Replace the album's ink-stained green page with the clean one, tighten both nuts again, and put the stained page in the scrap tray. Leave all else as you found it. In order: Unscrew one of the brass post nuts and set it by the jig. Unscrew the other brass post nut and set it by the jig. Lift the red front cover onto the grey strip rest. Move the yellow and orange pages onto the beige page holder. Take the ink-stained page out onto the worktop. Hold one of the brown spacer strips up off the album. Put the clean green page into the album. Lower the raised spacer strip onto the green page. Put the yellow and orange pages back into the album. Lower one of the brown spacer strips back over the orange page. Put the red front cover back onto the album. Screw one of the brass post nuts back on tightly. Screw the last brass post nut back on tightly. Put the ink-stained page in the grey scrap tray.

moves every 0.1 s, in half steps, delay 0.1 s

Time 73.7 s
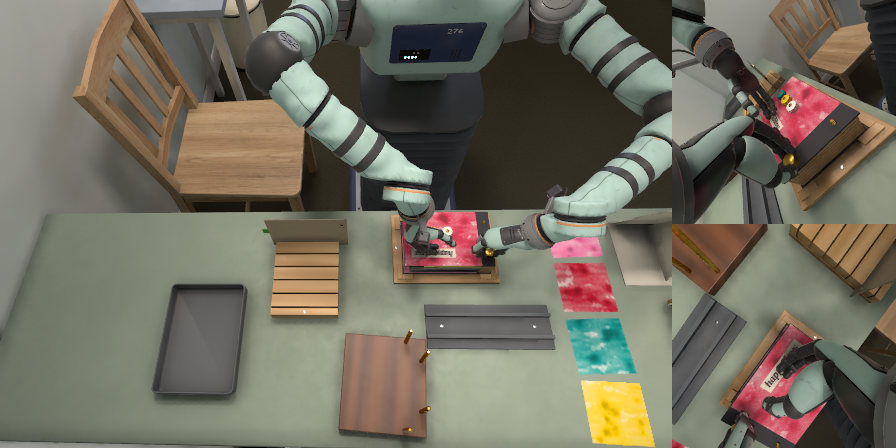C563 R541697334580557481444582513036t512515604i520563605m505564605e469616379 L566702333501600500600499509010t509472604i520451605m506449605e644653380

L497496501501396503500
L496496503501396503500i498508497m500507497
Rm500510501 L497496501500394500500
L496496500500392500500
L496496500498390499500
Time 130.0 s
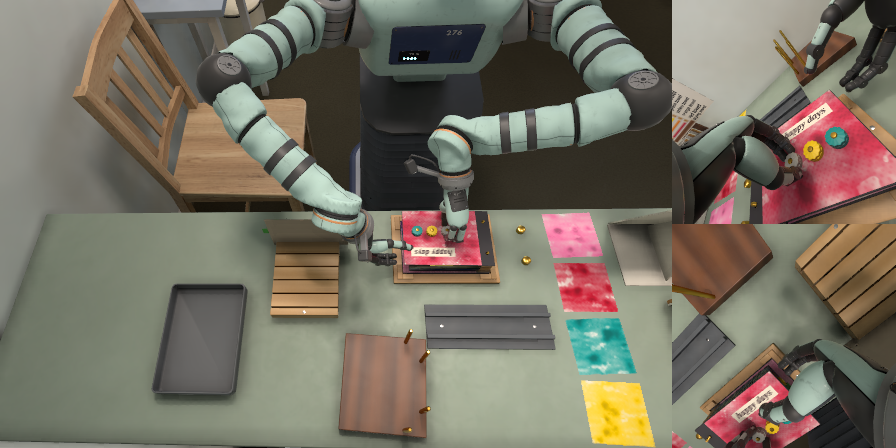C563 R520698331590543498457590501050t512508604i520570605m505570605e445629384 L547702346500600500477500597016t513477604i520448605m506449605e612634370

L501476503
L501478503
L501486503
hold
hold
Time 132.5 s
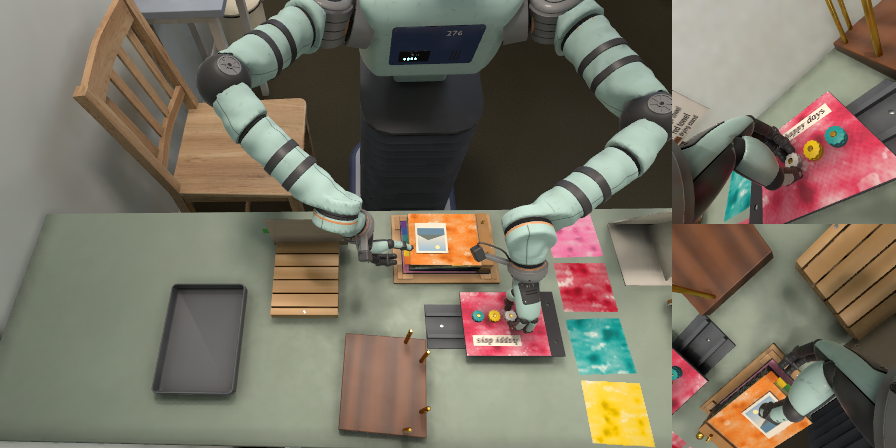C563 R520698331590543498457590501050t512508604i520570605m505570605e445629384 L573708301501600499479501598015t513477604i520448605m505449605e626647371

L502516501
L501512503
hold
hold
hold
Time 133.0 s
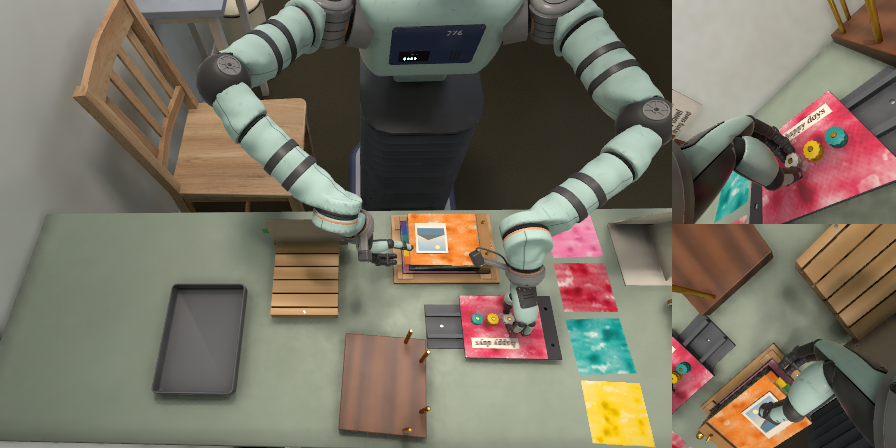C563 R520698331590543498457590501050t512508604i520570605m505570605e445629384 L574712301501600498479502598015t512477604i520448605m505449605e626650371

hold
hold
L498496504
hold
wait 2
R507510504 Lt500495499i500502500m500503499
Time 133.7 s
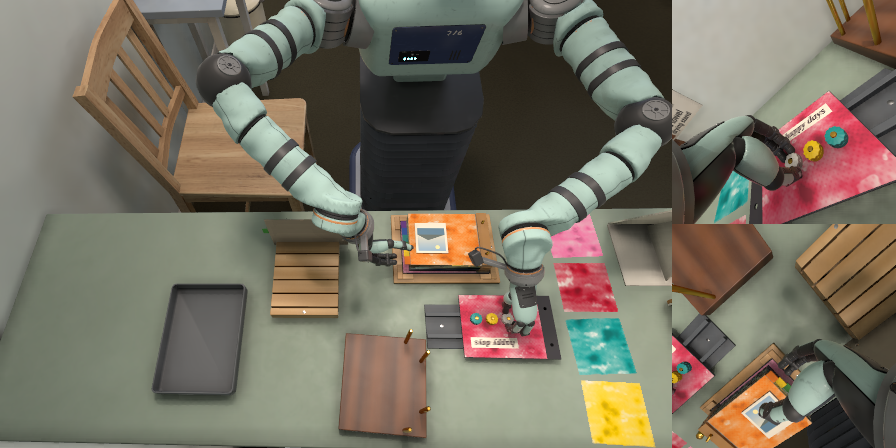C563 R520698331590543498457590501050t512508604i520570605m505570605e445629384 L573712301501600498479502598015t512477604i520448605m505449605e625650371

R512524506 Lt499500500i500501500m500501500
R516524508 Lt500501500i500499500m500499500
R520520510 Lt500501500i500498500m500498500
R523510512 Lt500502500i500497500m500497500
R523498512 L501494503t500502500i500497500m500497500
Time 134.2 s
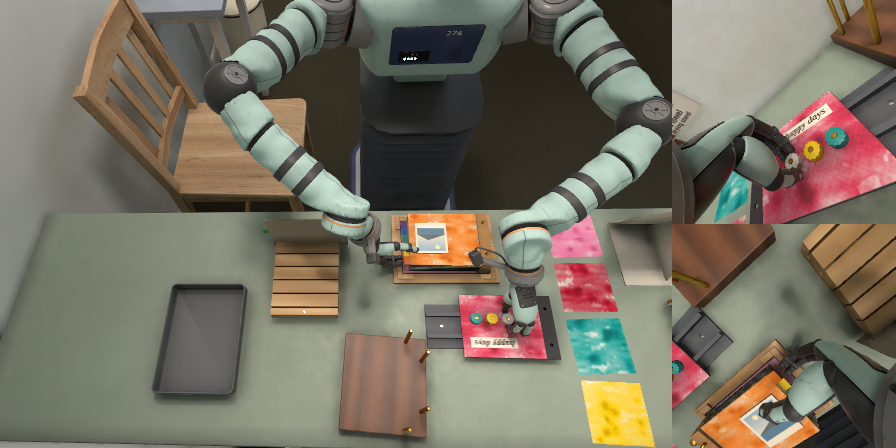C563 R524704333590543498457590501050t512508604i520570605m505570605e447632382 L573712301501600498479502598019t512479605i520446605m505447606e625650371

R516484508 L501482503t500508500i500491500m500489500
R508474506501502498500 L501468503i500490500m500488500
R510472507501506494500 L501452503
R516474513498510490500t501501500 L500440504500502500500
R519482523497518485500t501506500i500497500m500497499 L505438512500508500500i500498500m501499500
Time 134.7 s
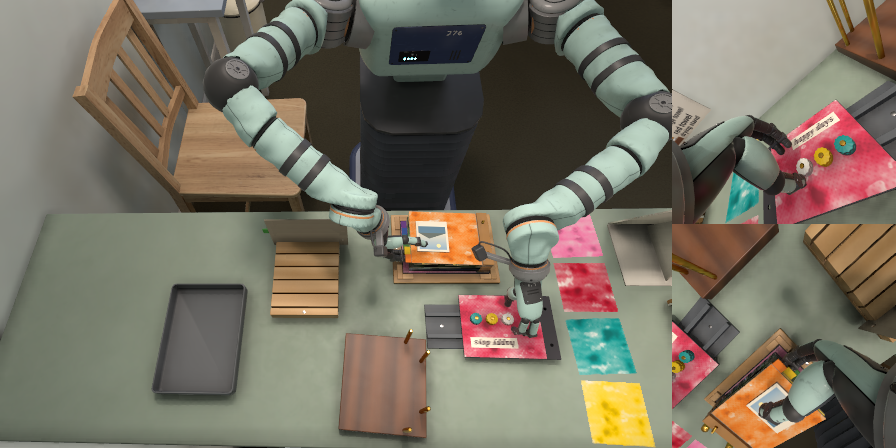C563 R528699334592540496460592502050t512508604i520570605m505571605e448629382 L574705301501600498479502598038t512486605i520436605m505435606e626647372

R520490535498524479500t501510500i500495500m500495499 L510442523500518500500e528468512
R519496541497524476500t501514499i500493500m500493499 L518456543503534499500
R517500545494522477500t500510499m500496500e504474506 L526472558503550499500
R514504543492518476500t500509499i499496500m500496500e524458501 L531484566502556501500e544502520
R511506535489514478500t500502500i500499500m500499500 L531490566502558501500e574498549
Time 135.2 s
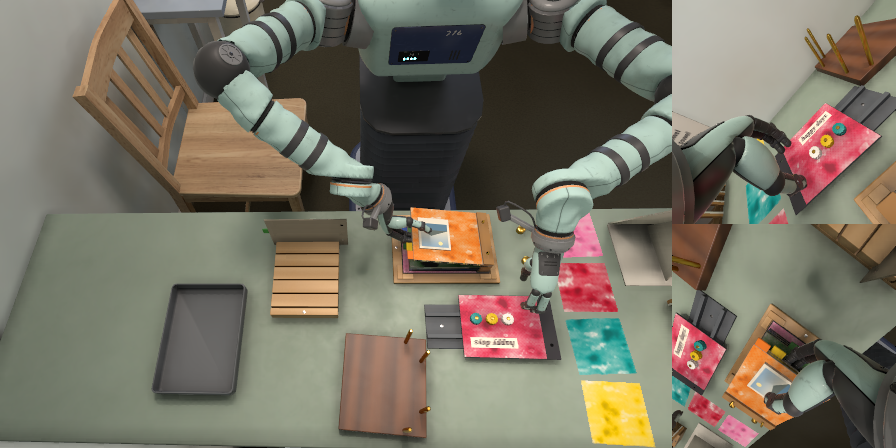C563 R533698343595520475480598504031t513521603i520564605m505565605e446624386 L578694311501600498509502600040t512487605i520435605m506434606e639640378

R503508520489508483500t500507498i500495499m500495499 L530490567502558501500
R501510507489502487500t501510497i500491498m500491498 L530492569502558501500
R501508503492500494500t501510497i499490498 L527490566502558501500
R502506501497500496500t500508498i499492499m499496499 L530492565504558500500
R504502500t500506499i500495500m499498500 L531492566504558500500
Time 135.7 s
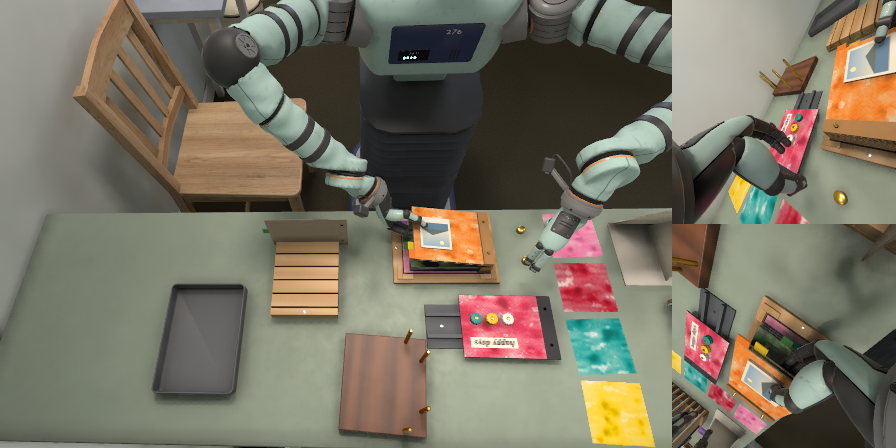C563 R533699347595507469491600496011t514531601i519555603m506554603e451618385 L586691330501600498560501580040t512487605i520435605m506434606e657639392

Ri500496500m500498500 L530492565504556502500
Rt501508498i500496499m500497499 L529492562502554501500
Rt501509498i500495499m500496499 L527492557502550501500
L521494542504538502500
Rt500510497i499495499m499496499 L512496529503526499500
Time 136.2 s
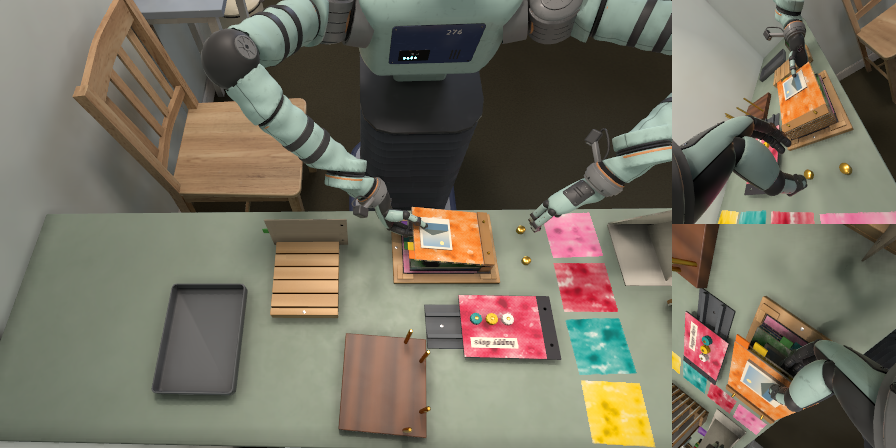C563 R533699347595507469491600497009t514531602i520553604m506552604e451618385 L593689346500600499591501542040t512487605i520435605m506434606e666638405

Ri499494499m499495499 L506496514503514499500
Rt500511496m499495498
Rt501511496
Rm500495498
hold
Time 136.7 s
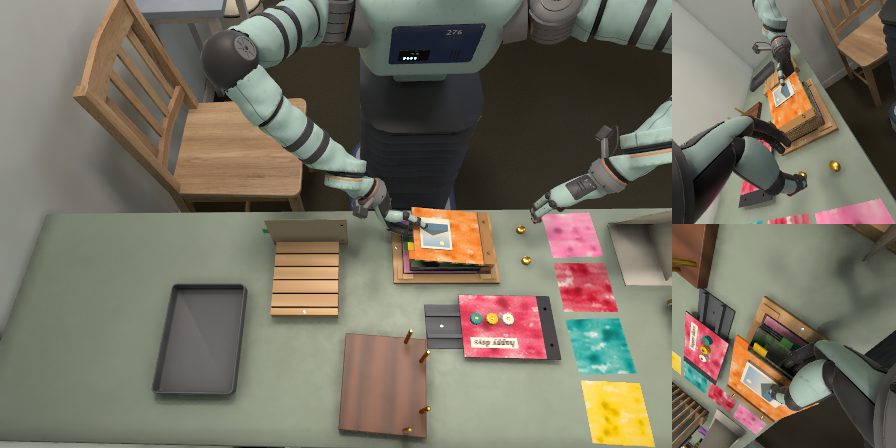C563 R533700347595507469492600496009t514531603i519552605m505552604e450619385 L594689348500600500594500534040t512487605i520435605m506434606e667638406

hold
L502500501
hold
hold
hold
hold
hold
hold
hold
hold
hold
hold
hold
hold
hold
hold
hold
hold
hold
hold
hold
hold
hold
hold
hold
hold
hold
hold
hold
hold
hold
hold
hold
hold
hold
hold
hold
Rt501512496
hold
hold
hold
Ri499494498
hold
hold
hold
hold
hold
hold
hold
hold
hold
hold
hold
hold
hold
hold
hold
hold
hold
hold
hold
Rt501512495
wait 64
R507496499498500495500
R504496500497500492500
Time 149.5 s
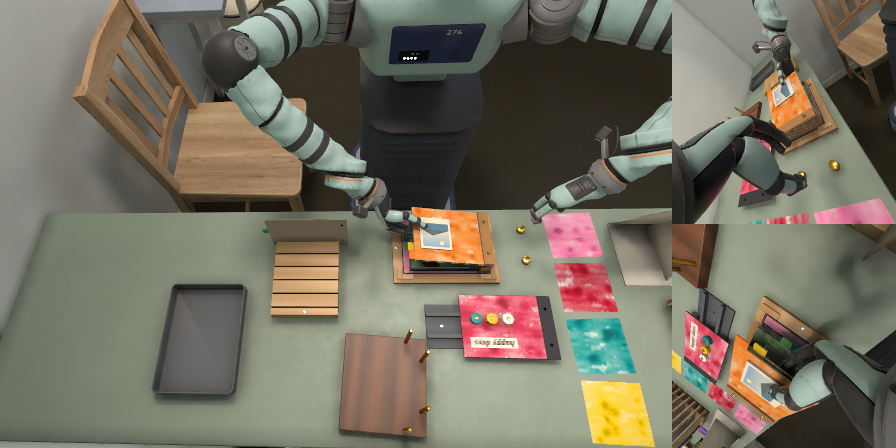C563 R533700347595507469492600496008t514531603i519552605m506552604e450619385 L594689348500600501594500534040t512487605i520435605m506434606e667638406

R503496499500500491500e469540504
R503494499500500491500
Ri499495498
Rt500511496i500494498m499494498
Rt500510497
